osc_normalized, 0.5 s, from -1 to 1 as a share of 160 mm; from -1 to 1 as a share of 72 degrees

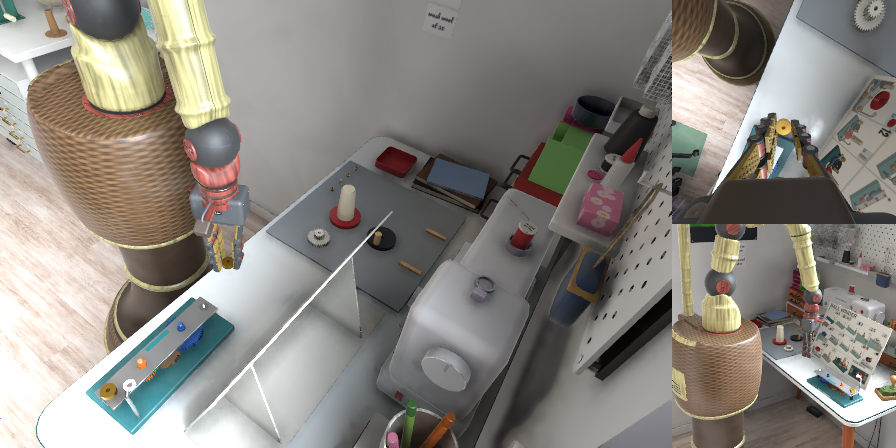R 411 -150 866, 0 -1 -100, 92 40 -1, 22. Base. Camera 820 -559 1542, -29 64 -71, 87 49 8

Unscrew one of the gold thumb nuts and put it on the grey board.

[-0.008, 0.431, -0.071, 0.002, 0.000, -0.279, 0.74, 0.000, 0.000, 0.000]
